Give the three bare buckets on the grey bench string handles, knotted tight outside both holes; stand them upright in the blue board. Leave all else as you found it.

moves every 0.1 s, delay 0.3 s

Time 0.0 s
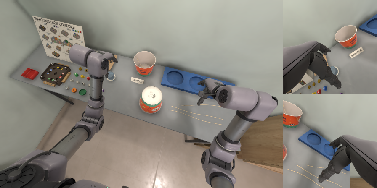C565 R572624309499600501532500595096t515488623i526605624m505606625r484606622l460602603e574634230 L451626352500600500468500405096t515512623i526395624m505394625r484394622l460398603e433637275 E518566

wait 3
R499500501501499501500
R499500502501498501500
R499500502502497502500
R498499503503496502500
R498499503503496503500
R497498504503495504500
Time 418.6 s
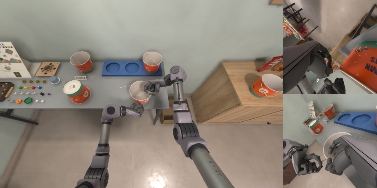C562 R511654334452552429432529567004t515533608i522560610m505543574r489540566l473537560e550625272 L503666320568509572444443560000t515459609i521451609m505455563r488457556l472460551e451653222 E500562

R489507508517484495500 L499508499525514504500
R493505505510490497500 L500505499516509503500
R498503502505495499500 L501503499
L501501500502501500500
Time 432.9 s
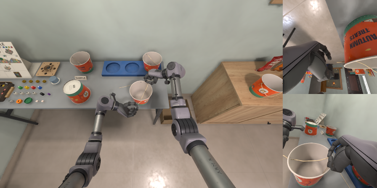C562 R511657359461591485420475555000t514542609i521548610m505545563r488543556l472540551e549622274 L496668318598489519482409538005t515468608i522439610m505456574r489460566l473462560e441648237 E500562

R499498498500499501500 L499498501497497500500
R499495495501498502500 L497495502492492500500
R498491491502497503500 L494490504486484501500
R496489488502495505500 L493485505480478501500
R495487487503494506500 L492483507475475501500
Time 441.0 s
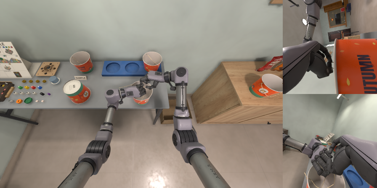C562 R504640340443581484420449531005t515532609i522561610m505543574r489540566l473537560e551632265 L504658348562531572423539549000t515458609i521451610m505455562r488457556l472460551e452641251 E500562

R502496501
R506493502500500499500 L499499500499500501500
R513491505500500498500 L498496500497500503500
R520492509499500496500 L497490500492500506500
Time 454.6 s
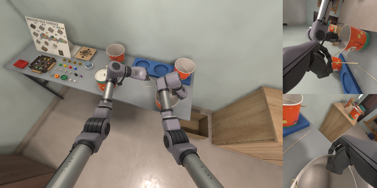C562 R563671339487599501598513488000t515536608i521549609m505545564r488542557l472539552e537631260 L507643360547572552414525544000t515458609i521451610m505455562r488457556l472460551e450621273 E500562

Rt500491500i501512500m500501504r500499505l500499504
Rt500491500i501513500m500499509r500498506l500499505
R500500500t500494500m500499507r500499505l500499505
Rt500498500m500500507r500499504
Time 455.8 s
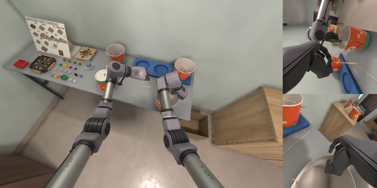C562 R563671339487599501598513488013t515527608i523565609m505543578r489540566l473538559e537631260 L507644360547572552414525544000t515458609i521451610m505455562r488457556l472460551e450621273 E500562

R500474501500480500500m500500496
R500467502501475500500m500500496
R500467501500474500500m500500497
R500474500500478500500
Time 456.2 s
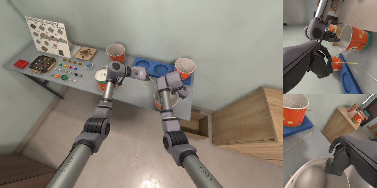C562 R563666339487599499599513502012t515527608i523565609m505544578r489540566l473538559e537632259 L507643360547572551414525544000t515458609i521451610m505455562r488457556l472460551e450621273 E500562

R500483500500486500500
R500491500500492500500
hold
hold
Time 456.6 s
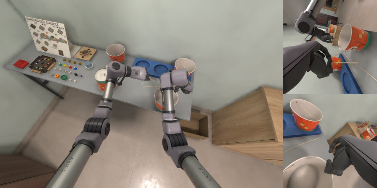C562 R563654339488599495592513537012t515527608i523565609m505544575r489540566l473538559e536633257 L507643360547572552414525544000t515458609i521451610m505455562r488457556l472460551e450621273 E500562

hold
hold
hold
R501500500
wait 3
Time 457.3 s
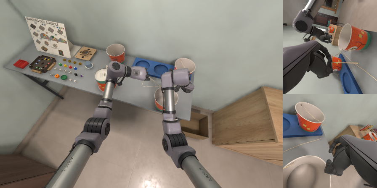C562 R563653339488599495591513539012t515527608i523565609m505544575r489540566l473538559e536633257 L507643360547572552414525544000t515458609i521451610m505455562r488457556l472460551e450621273 E500562

B499498500
B497489500
B493475501
B490461503
B487451503
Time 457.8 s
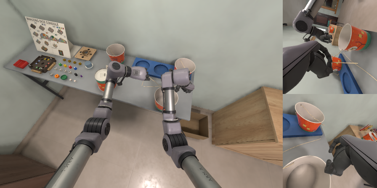C562 R563653339488599495591513539012t515527608i523565609m505544575r489540566l473538559e536633257 L507643360547572552414525544000t515458609i521451610m505455562r488457556l472460551e450621273 E500562

B485444503
B484441504
B484442504
B486450503
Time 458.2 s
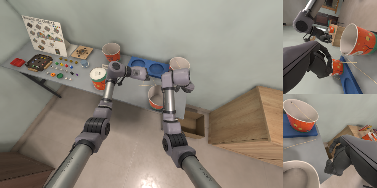C563 R572651336488599494591513540012t515527608i523565609m505544575r489540566l473538559e549631254 L515641357546572552413525543000t515458609i521451610m505455562r488457556l472460551e462619268 E500562

L497500501500500500500 B489459503
B493472502
L497499501 B497486501
hold
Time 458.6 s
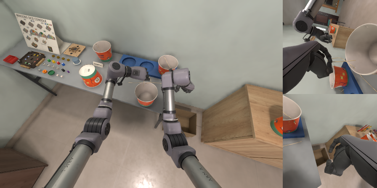C562 R571654338488599494590513541012t515527608i523565609m505544575r489540566l473538559e547634256 L514644358546572552413525542000t515458609i521451610m505455562r488457556l472460551e460622269 E500562

hold
hold
hold
hold
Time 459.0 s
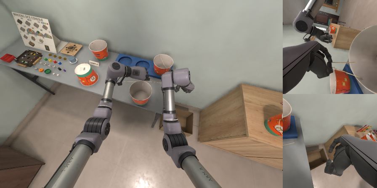C562 R563654337488599495591513540012t515527608i523565609m505544575r489540566l473538559e536635255 L507645357546572552413525543000t515458609i521451610m505455562r488457556l472460551e450623270 E500562

hold
hold
hold
R497502500499494502500t500502500i500498500 L500499499497499499500
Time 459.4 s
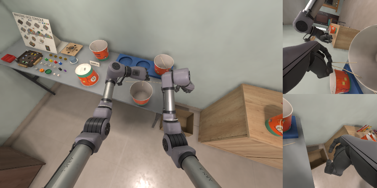C562 R563654337488599495591513540012t515527608i523565609m505544575r489540566l473538559e537635255 L507645357546572552413525543000t515458609i521451610m505455562r488457556l472460551e450623270 E500562

R492506500497487504500t500505500i500495500 L499498497494497498500
R486511500494476507500 L497497495490495497500
R480515500493466510500t500499500i500499500 L496497493485493496500
R477516500493458512500t500502499i500498499m500500498r500500499l500500499 L496496492482492496500
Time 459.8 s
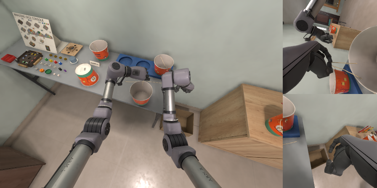C562 R562655337486599493588515545011t515528608i522565609m505544575r489540566l473538559e537635255 L507645357546573550413527541000t515458609i521451610m505455562r488457556l472460551e450623270 E500562

R475515500494455512500t500498500i500499500m500500499r500500501l500500501 L496495491480492495500
R474512499498454512500t500501500i500500501r500500501 L495495491480492495500
R474509498501454512500t500502500i500498500r500500499l500501500 L495496491480491495500
R474507497504454512500t500501500i500500501m500500501r500500499l500500499 L495495491480491495500
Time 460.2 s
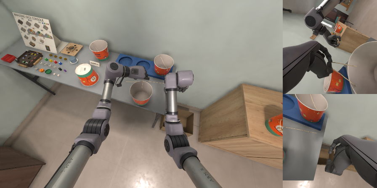C562 R552662336482594472544534583006t516531608i522560609m505544573r489540566l473538559e540636254 L505643353546581536411541522000t515458609i521451609m505455562r488457556l472460551e449624268 E500562

R475504498507456511500t500501500i500500499l500500499 L496495491481492495500
R474502499511455512500i500501500r500500501l500499500 L495495491480492495500
R474499498514456513500l500500501 L495497491480492495500
R475496497518457513500 L495496491480492495500
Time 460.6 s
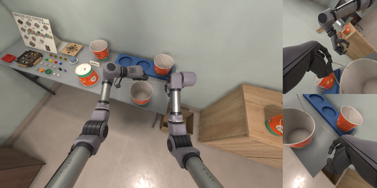C562 R541665335488593466478531592005t516532608i522560610m505544574r489540565l473538559e543637254 L503641348549585518414550497000t515458609i521451609m505455562r488457556l472460551e447626267 E500562

R476493498520459513500 L496496491481493495500
R475491498522461513500 L496496491481493495500
R475487498525462514500 L496496492482493495500
R476485497528465515500 L497497494486495496500
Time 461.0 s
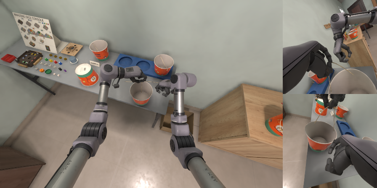C562 R531664335489598483423502564005t516532608i522561609m505544574r489540566l473538560e547638254 L501640344554584499419552473000t515458609i521451609m505455562r488457556l472460551e445628265 E500562

R476482497529467516500 L498498496491497498500
R477480497529470516500 L499499498495498499500
R479479497529473516500
R485484498522480513500
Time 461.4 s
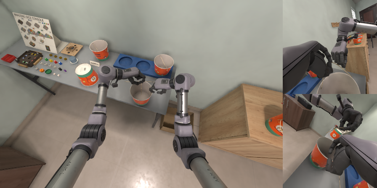C562 R520657335471595511405469511005t516532608i522561609m505544574r489540566l473538560e550639253 L500638341559579486425549456000t515458609i521451609m505455562r488457556l472460551e444630264 E500562

R491491499513488508500
R495495500506494504500
R498499500502498501500
hold
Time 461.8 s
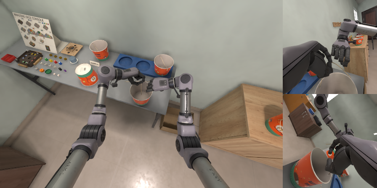C562 R512650335449581528415456471005t516532608i522561609m505544574r489540566l473538560e553638254 L500638340560579485425548454000t515458609i521451609m505455562r488457556l472460551e444630263 E500562

hold
R498497498501501504500
R494494497503503509500
R488491494507505516500
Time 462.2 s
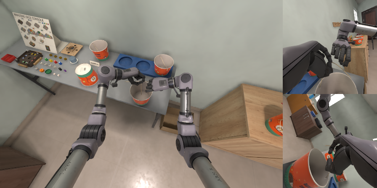C562 R511650335448580529416456468005t516532608i522561609m505544574r489540566l473538560e553638254 L500638340560579485425548454000t515458609i521451609m505455562r488457556l472460551e444630263 E500562

R482488492509507522500
R480488492510508524500
R480489494509508522500
R481494499507505515500
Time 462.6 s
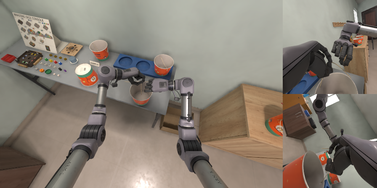C562 R506645333434565539425442469005t516532608i522561609m505544574r489540566l473538560e554643246 L500638340560579485425548454000t515458609i521451609m505455562r488457556l472460551e444630263 E500562

R484500503504503509500
R489503504
R494503503
hold
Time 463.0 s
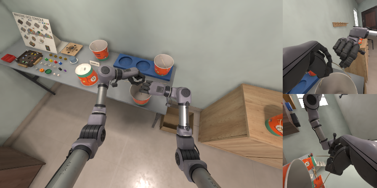C562 R499642332426545550436430469005t516532608i522561609m505544574r489540566l473538560e552647240 L500638340560579485425548454000t515458609i521451609m505455562r488457556l472460551e444630263 E500562

hold
hold
R500500500t500502500i500498500
Rt500505500i500495500
hold
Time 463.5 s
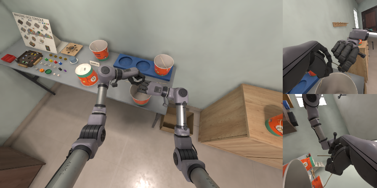C562 R497643333425543551438429469005t516532608i522561609m505544574r489540566l473538560e550647240 L500638340560579485425548454000t515458609i521451609m505455562r488457556l472460551e444630263 E500562

Rt500504500i500495500
Rt500503500i500495500
Ri500495500
Rt500503500i500496500
Rt500504500i500495499
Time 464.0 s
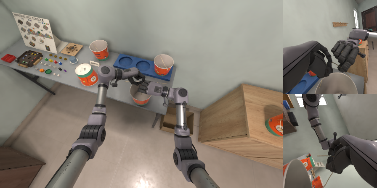C562 R497643333425543551437429469000t516537608i522555610m505544574r489540566l473538560e550647240 L500638340560579485425548454000t515458609i521451609m505455562r488457556l472460551e444630263 E500562

Rt500504500i500495499
Rt500505500
Rt500505499i500496498
Rt501503498i500497498r500500499
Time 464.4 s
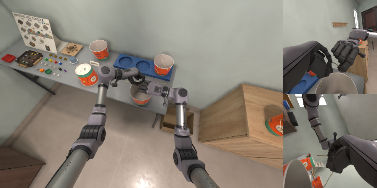C562 R497643333425543551437429469000t515539609i521550610m505544574r489540566l473538560e550647240 L500638340560579485425548454000t515458609i521451609m505455562r488457556l472460551e444630263 E500562

Rt501505497i500494496m500500497r500500497l500500498
Rt501507496i499493495
Rm500500497r500500497l500500497
Rm500500497r500500497
Rm500500497r500500497l500500498
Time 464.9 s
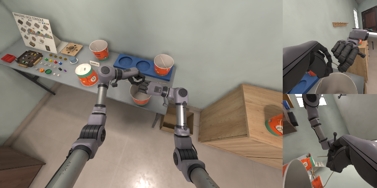C562 R497643333425543551437429469000t515541609i521549610m505544574r489540565l473538559e550647240 L500638340560579485425548454000t515458609i521451609m505455562r488457556l472460551e444630263 E500562

Rm500500497r500500497l500500498
Rm500500497r500500497l500500498
Rm500500497l500500498
Rm500500497r500501497l500501498
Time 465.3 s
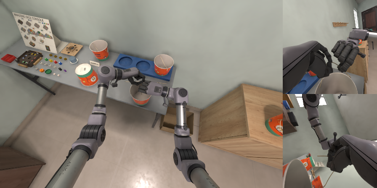C562 R497643333425543551437429469000t515541609i521549609m505544570r489540561l473538556e550647240 L500638340560579485425548454000t515458609i521451609m505455562r488457556l472460551e444630263 E500562

Rm500500497l500501498
Rm500500497l500501498
Rm500501498r500501499l500501498
R499500500r500502499
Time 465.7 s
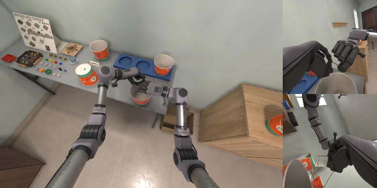C562 R497643333425543551437429469000t515541609i521549609m505544566r489540558l473538554e550647240 L500638340560579485425548454000t515458609i521451609m505455562r488457556l472460551e444630263 E500562

Rl500501499
hold
hold
Lt502494497i500505497m500500501r500500501
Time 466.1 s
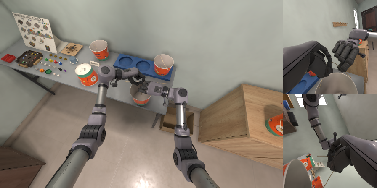C562 R496643333425543551437429469000t515541609i521549609m505545563r488542556l472539552e550647240 L500638340560579485425548454000t515458609i521451609m505455562r488457556l472460551e444630263 E500562

Lt501500498i500499498m500501505r500501504l500501503
Lt501507500i501492500m500499507r500503507l501502506
Lt501509501i501490500m500501509r500501506l500501506
Lt501510500i501490501m500501508r500501506l500501505
Lt500505500m500501504r500500504l500501503
Li500499500m500500502
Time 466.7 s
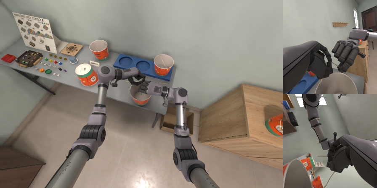C562 R496643333425543551437429469000t515541609i521549609m505545563r488543556l472540551e550647240 L500638340560579485425548454000t515461608i521446609m505455568r489459561l473462555e444630263 E500562

Lt500499500
Lt500499500i500501500
hold
hold
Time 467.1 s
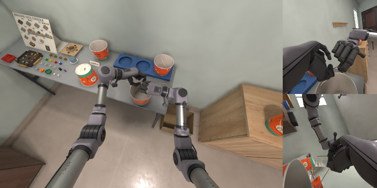C562 R496643333425543551437429469000t515541609i521549609m505545563r488543556l472540551e550647240 L500638340560579485425548454005t515468609i522439609m505456574r489460565l473463559e444630263 E500562

hold
R501500501 L499499500
R502501501 L497497501
R504502502499499499500 L493493500503501501500
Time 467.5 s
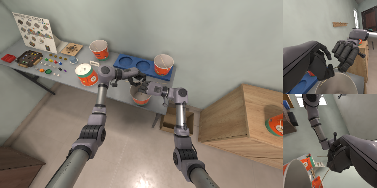C562 R496643333425543551437429469000t515541609i521549609m505545563r488543556l472540551e550647240 L500638340560579485425548454004t516467609i522440609m505456574r489460566l473463559e444630263 E500562

R506503503497499497500 L489491498508503502500
R505503504494499492500 L486493495516506503500
R502502504491498488500 L485499490526510505500
R500500503488496484500 L483504485534513507500
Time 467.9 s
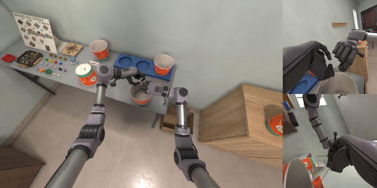C562 R498643334426546549436429469000t515541609i521549609m505545563r488543556l472540551e551646241 L497635340558580488424549458004t516467609i522440609m505456574r489460566l473463559e442630263 E500562

R499500503486496482500 L482507483538515508500
R499500504485496482500 L483509483539515508500
R498501504485496482500 L483509483539515508500
R498502504486498484500 L485510482539515508500
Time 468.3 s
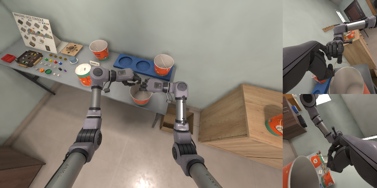C562 R499645335436568536423440477000t515541609i521549609m505545563r488543556l472540551e547642248 L490637336551584518415552497004t516467609i522440609m505456574r489460566l473463559e438636257 E500562

R498505505486500486500 L488513482539516508500
R498510506485502489500 L492515482539517508500
R498513507486505492500 L497516484539517508500
R498515508486507494500 L499518484539517508500
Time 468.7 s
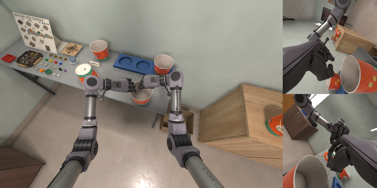C562 R499647336453586518412455486000t515541609i521549609m505545563r488543556l472540551e541634257 L483641330549569553414530541004t516467609i522440609m505456574r489460566l473463559e433643246 E500562

R498516507486507494500 L500518484538517508500
R498517507486507494500 L500518485539517508500
R497516508487507495500 L500518487540517508500
R498515507488508495500 L501519488540517508500
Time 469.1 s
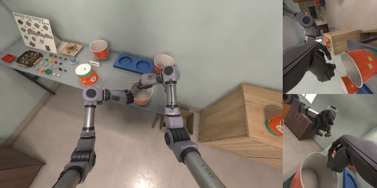C562 R498653339463593501407463502000t515541609i521549609m505545563r488543556l472540551e538629262 L483647323558540571427488567004t516467609i522440609m505456574r489460566l473463559e431648235 E500562

R499515505488508495500 L504519491540517507500
R499514504488508496500 L506519494539517507500
R499514504489509496500 L508518496539517507500
R499513504490509496500 L508518497539517508500
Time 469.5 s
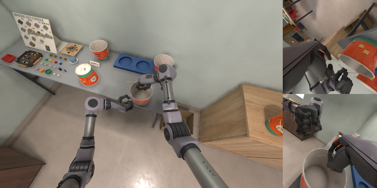C562 R498660341469594487406472519000t515541609i521549609m505545563r488543556l472540551e537625266 L484653318574505567447442562004t516467609i522440609m505456574r489460566l473463559e431652225 E500562

R499513502490508497500 L508517498536515507500
R499511502492507497500 L507514498531513506500
R500507502495505498500 L505509499522509504500
R500504501497502499500 L502505499512505503500
